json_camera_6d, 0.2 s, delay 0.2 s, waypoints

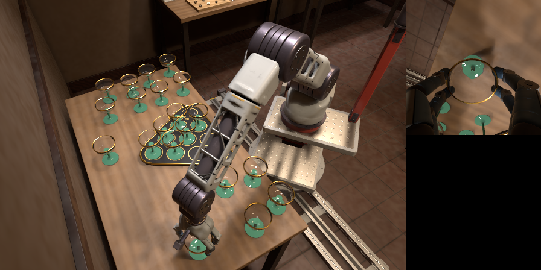R -16 311 841, 2 67 74, -85 -38 36, 72, tips 19 -47 147, 18 41 147, -18 42 147, -18 -44 146. Base. Camera 927, -2 -67 -75
{"arm": {"position": [-0.016, 0.311, 0.841], "rotation": [-0.524, 0.642, -0.559, -0.851, -0.378, 0.364], "gripper": 0.072, "thumb": [0.019, -0.047, 0.147], "index": [0.018, 0.041, 0.147], "middle": [-0.018, 0.042, 0.147], "ring": [-0.018, -0.044, 0.146]}, "base": [0.000, 0.000, 0.000]}

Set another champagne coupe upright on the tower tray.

{"arm": {"position": [-0.016, 0.309, 0.840], "rotation": [-0.528, 0.643, -0.554, -0.849, -0.384, 0.363], "gripper": 0.057, "thumb": [0.019, -0.041, 0.147], "index": [0.018, 0.030, 0.146], "middle": [-0.018, 0.030, 0.146], "ring": [-0.018, -0.028, 0.145]}, "base": [0.000, 0.000, 0.000]}
